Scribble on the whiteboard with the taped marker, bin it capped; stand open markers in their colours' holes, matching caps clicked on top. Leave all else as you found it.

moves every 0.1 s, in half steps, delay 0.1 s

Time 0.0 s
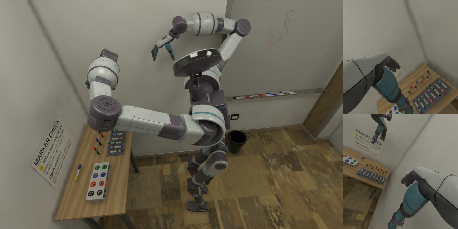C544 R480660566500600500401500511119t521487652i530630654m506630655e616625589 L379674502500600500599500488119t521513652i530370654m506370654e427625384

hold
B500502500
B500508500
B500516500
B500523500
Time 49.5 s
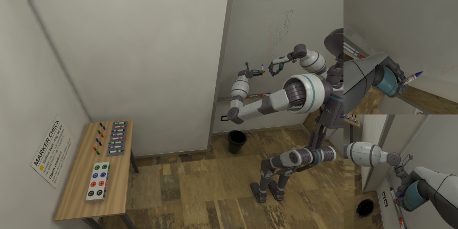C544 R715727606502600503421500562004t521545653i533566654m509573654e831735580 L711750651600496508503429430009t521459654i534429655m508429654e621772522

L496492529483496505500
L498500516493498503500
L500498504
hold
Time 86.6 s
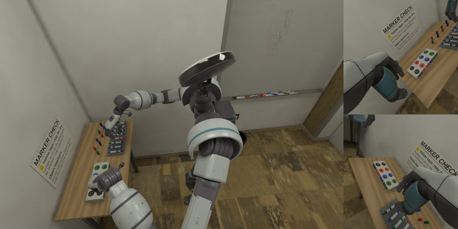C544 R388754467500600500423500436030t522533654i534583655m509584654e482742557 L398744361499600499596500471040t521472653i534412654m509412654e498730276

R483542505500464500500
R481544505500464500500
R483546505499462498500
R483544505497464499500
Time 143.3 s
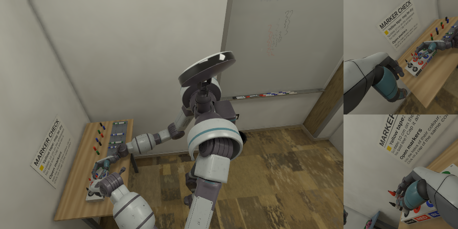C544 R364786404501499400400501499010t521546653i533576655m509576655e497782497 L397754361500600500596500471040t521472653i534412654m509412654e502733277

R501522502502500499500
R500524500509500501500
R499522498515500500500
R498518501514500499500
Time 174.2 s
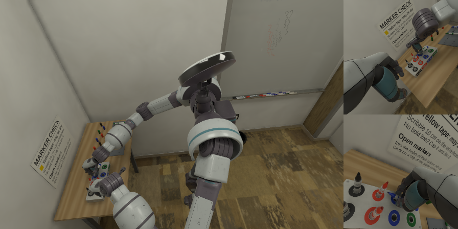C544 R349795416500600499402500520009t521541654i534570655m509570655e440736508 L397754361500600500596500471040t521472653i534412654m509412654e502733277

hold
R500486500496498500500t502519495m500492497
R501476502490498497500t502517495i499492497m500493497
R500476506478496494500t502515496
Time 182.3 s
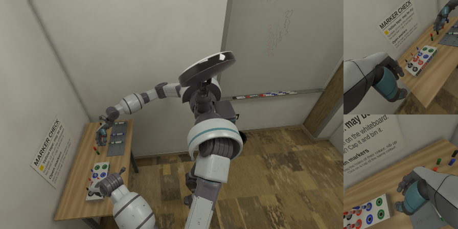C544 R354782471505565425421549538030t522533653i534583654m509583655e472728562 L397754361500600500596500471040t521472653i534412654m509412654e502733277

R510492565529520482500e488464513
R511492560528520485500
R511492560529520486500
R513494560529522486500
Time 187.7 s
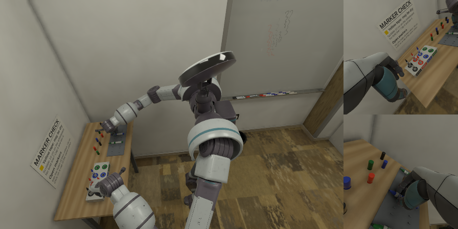C544 R361809516500600499492501600010t521548653i534578654m509578654e458729548 L397754361500600500596500471040t521472653i534412654m509412654e502733277

Rm500494498
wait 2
R501500504m500495498
R501498504
R500492504
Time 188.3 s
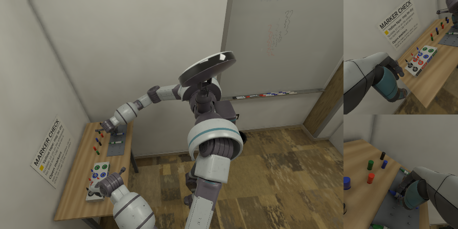C544 R361809516500600499492501600009t521548653i534577654m509577653e458729549 L397754361500600500596500471040t521472653i534412654m509412654e502733277

R501486502
R500478500
R500476500
R500484500
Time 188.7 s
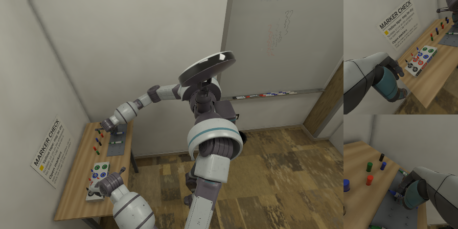C544 R361806516500600500492500600009t521548653i534578654m509578654e458728550 L397754361500600500596500471040t521472653i534412654m509412654e502733277

hold
hold
hold
R501480502495496498500t501513495
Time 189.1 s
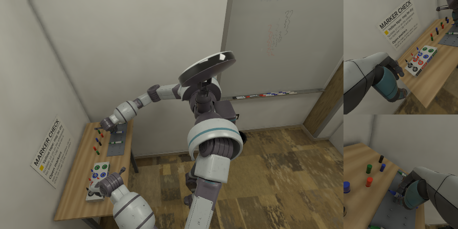C544 R361804516500600500492500600009t521548653i534578654m509578654e458727550 L397754361500600500596500471040t521472653i534412654m509412654e502733277

R501460502489490498500t501511496i499494498m499496498e510474531
R500448504480482499500t501510497i499495499m499496499
R501452504473476498500t501509497i499496499m500497499
R499450503471474498500t501509498
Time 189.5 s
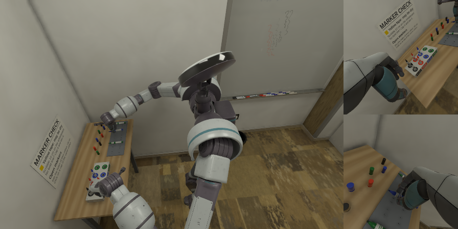C544 R361795516502599490482511598010t521548653i534578654m509579654e460723555 L397754361500600500596500471040t521472653i534412654m509412654e502733277

R498452494470474499500t501508498
R500458483470474501500
R500462472470474501500t501507498
R499468464468474502500i500496499
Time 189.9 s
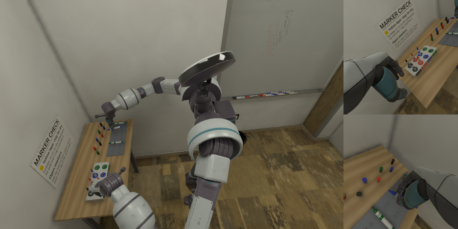C544 R361785513506595470464530588010t521548653i533578654m509579654e467717564 L397754361500600500596500471040t521472653i534412654m509412654e502733277

R498474456469476503500e517490517
R499484449470476505500m500497499
R499488447468476506500
R500494444469476508500
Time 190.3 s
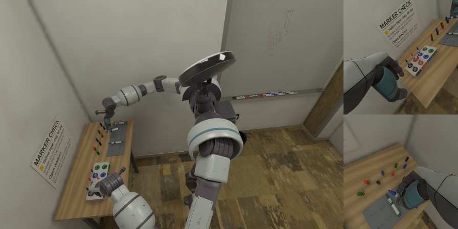C544 R361780502511587451448547571010t521548653i534578654m509579654e470715567 L397754361500600500596500471040t521472653i534412654m509412654e502733277

R498498441469476508500
R498500439469478510500
R499500436468480512500
R499500432466480513500
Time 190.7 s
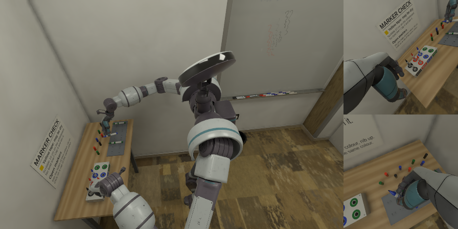C544 R361778488516575436434557549010t521548653i534578654m510579654e472719567 L397754361500600500596500471040t521472653i534412654m509412654e502733277

R500500429467480515500e509528490
R499500427468482517500e508530488
R501500426469486519500
R501502425469488519500
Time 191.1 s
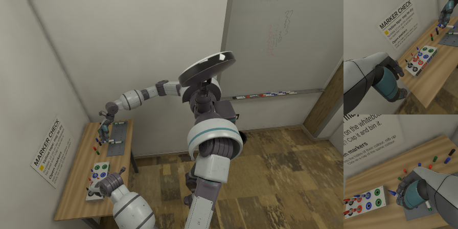C544 R361777472519560422422557525010t521548653i534578654m510579654e474725565 L397754361500600500596500471040t521472653i534412654m509412654e502733277

R502502422468488521500
R501500420468490523500
R501502420468494523500
R500500418469496525500
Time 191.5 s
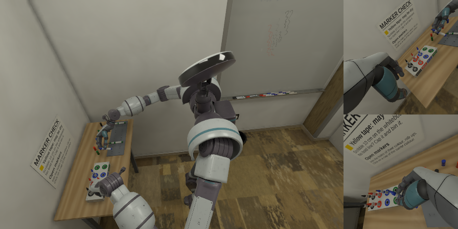C544 R361776455518544412412547506010t521548653i534578654m510579654e476735559 L397754361500600500596500471040t521472653i534412654m509412654e502733277

R503502419469498525500
R503502419470500527500
R503504419470504527500e525574439
R504508421470506527500e531578426
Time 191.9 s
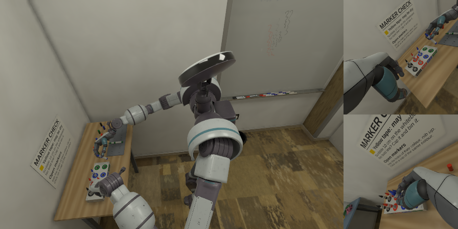C544 R362775438513527405404529495010t521548653i534578654m510579654e479749549 L397754361500600500596500471040t521472653i534412654m509412654e502733277

R504512423472506526500e538590406
R503526432472508526500e550600380
R504542445473510525500
R502540467478508520500
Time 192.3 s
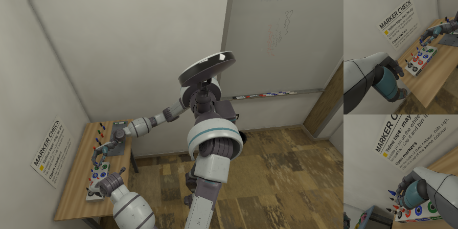C544 R362778422505509401400509496010t521548653i534578654m510579654e487767530 L397754361500600500596500471040t521472653i534412654m509412654e502733277

R503534486485506512500
R502522499492504507500
hold
hold
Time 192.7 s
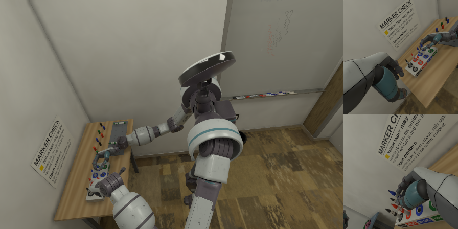C544 R362783420501500400400500499010t521548653i534578654m510579654e495778511 L397754361500600500596500471040t521472653i534412654m509412654e502733277

hold
hold
hold
R502498499499500498500t502506498m499497499
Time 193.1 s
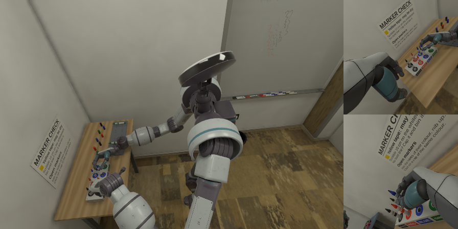C544 R362783420501500400400500499010t521548653i534578654m510579654e495779510 L397754361500600500596500471040t521472653i534412654m509412654e502733277

R504498500500500496500
R506500500500500494500
R506502500500500494500
R504508499
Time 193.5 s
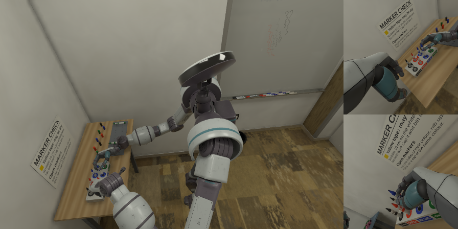C544 R363783420501500400400503499010t522548653i534578654m509578654e495778512 L397754361500600500596500471040t521472653i534412654m509412654e502733277

R502510499
R500510500
R500508500
R500510500
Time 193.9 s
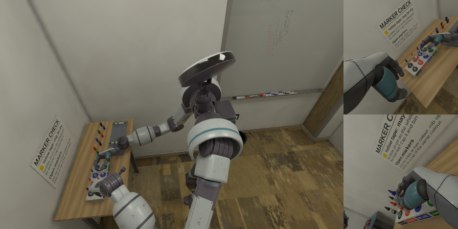C544 R363785420501500400400504499010t522548653i534578654m509578654e496778512 L397754361500600500596500471040t521472653i534412654m509412654e502733277

R500514500
R500520500
R500528500502500499500
R499524498508500499500t499504499i499500500
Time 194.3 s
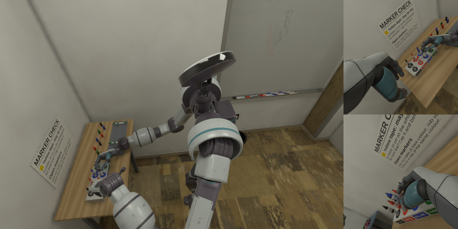C544 R363789420501500400400504499002t523553652i533575654m509576653e496779510 L397754361500600500596500471040t521472653i534412654m509412654e502733277

R499520498515500500500
R501518502513500501500t498495502i500500501m500500502
R501514502509500501500t499497502i501498501m500498501
R500508500506500500500m500497501
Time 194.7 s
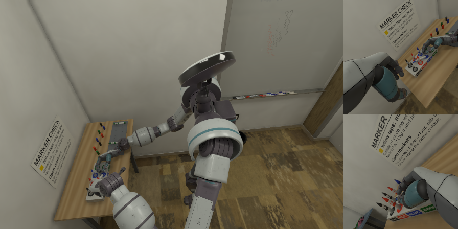C544 R363794420501508400400504499002t522552652i533575654m509576654e495778512 L397754361500600500596500471040t521472653i534412654m509412654e502733277

Ri500495500m500495500e494494513
Ri500495500m500496500
Ri500495500m500495500
R500498500i500495500m500495500
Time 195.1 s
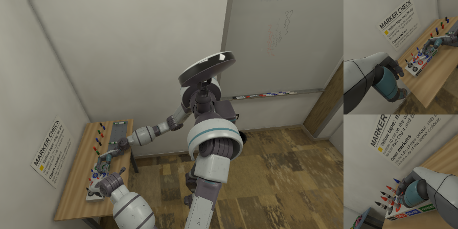C544 R363794420501510401400504499000t521552653i534570655m509571654e494777514 L397754361500600500596500471040t521472653i534412654m509412654e502733277

Ri500495500m500495500
Ri500499500m501500500
R500498500t500505499i500498499m500499499
Rt501508497i499496498m500498498
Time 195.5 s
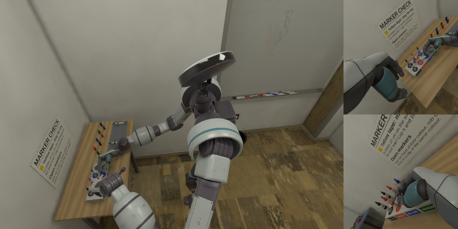C544 R363794420501510401400504499000t521551653i534566655m509567654e494777514 L397754361500600500596500471040t521472653i534412654m509412654e502733277

Rt501509497m500496498
Rt501507498m500497499
hold
R500498500502496499500t501504498i499498499m499499499
R499492498507492497500t500495500i500504500m500505500
R497484497517488495500t500486500i501513501m500511500
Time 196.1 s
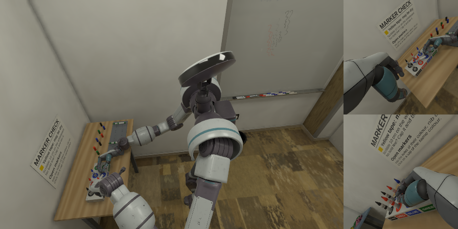C544 R364794420502511401400504498000t521554653i534566654m509566654e494777515 L397754361500600500596500471040t521472653i534412654m509412654e502733277

R497478497528482494500t500483501i501515501m500512501
R495474498532482494500i500510500m500509501
R495472498536484494500
R499474496539488495500
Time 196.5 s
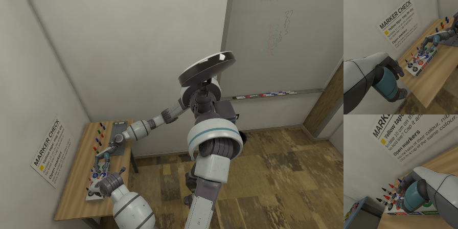C544 R363790419514527405401509488020t521538653i534579655m509578654e482766527 L397754361500600500596500471040t521472653i534412654m509412654e502733277

R498470494540492497500
R500472494538496498500
R500470494539500500500
R502472493539502502500
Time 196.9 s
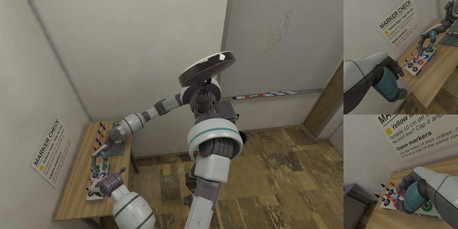C544 R363785418520552417402516486023t521536653i534580655m509580655e470752537 L397754361500600500596500471040t521472653i534412654m509412654e502733277

R501474491540504504500
R501476491539508506500
R503476490537512507500
R503478490537512507500
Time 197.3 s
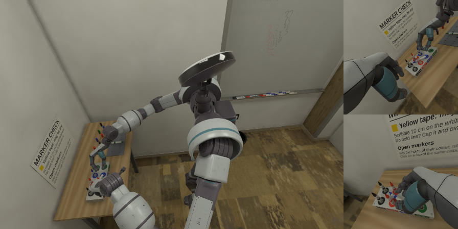C544 R363781417515574435401516495023t521536653i534580655m509580655e462745537 L397754361500600500596500471040t521472653i534412654m509412654e502733277

R503480490536512510500
R503480490534514510500e467486470
R505482490534516510500e465486466
R505482490534516510500
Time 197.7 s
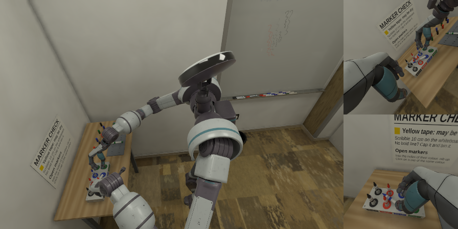C544 R363777417504589455401509509023t521536653i534580655m509580655e456743532 L397754361500600500596500471040t521472653i534412654m509412654e502733277

R506486487534516510500
R504486488535518512500
R504486488535518512500
R506490489533518513500
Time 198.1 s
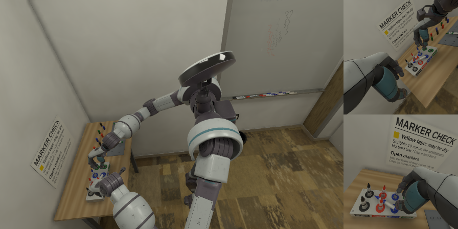C544 R363774416490597478403496523023t521536653i534580655m509580655e450741523 L397754361500600500596500471040t521472653i534412654m509412654e502733277

R505490490533518513500e465490443
R503492490530516510500e469488448
R503496490522512506500e478490459
R502500495512506504500
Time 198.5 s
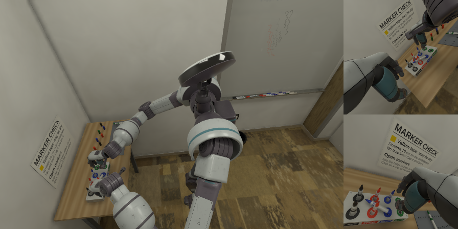C544 R364771415479598502408480533023t521536653i534580655m509580655e443739512 L397754361500600500596500471040t521472653i534412654m509412654e502733277

R502502499506502500500
hold
hold
hold
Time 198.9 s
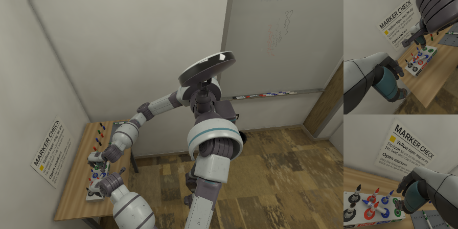C544 R364771415478597508409476535023t521536653i534580655m509580655e441738509 L397754361500600500596500471040t521472653i534412654m509412654e502733277

hold
hold
R500502500
hold
hold
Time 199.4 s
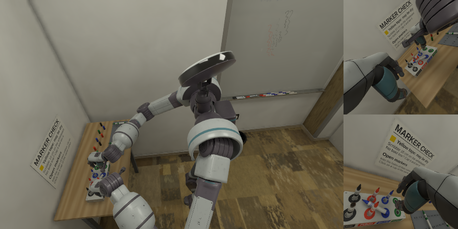C544 R364771415478597508409477535023t521536653i534580655m509580655e442738509 L397754361500600500596500471040t521472653i534412654m509412654e502733277

hold
R498524494
R496548489
R498568490
R499574498e516522496
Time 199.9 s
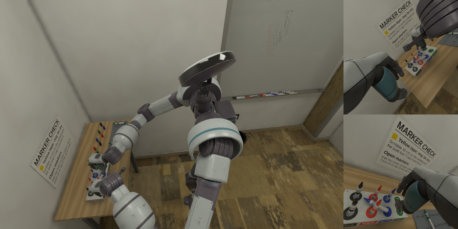C544 R363776414478597508409477535023t521536653i534580655m509580655e443741507 L397754361500600500596500471040t521472653i534412654m509412654e502733277

R501574502e515520500
R501564502e514520499
R500554500e514518497
R500540500e512512497
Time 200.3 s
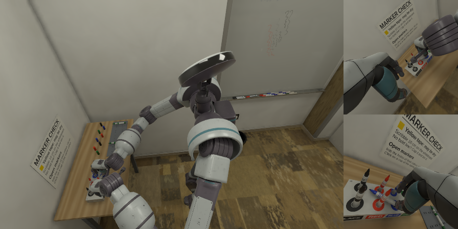C544 R363791414478597509409477535023t521536653i534580655m509580655e446745506 L397754361500600500596500471040t521472653i534412654m509412654e502733277

R500524500
R502518499
hold
hold
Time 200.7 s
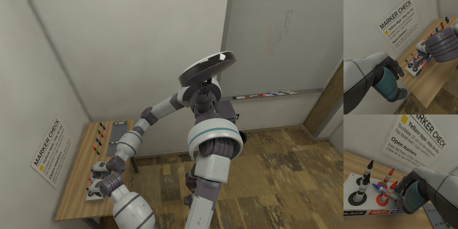C544 R363798413478597508409477535023t521536653i534580655m509580655e448747505 L397754361500600500596500471040t521472653i534412654m509412654e502733277

hold
hold
R500504500
R500506500
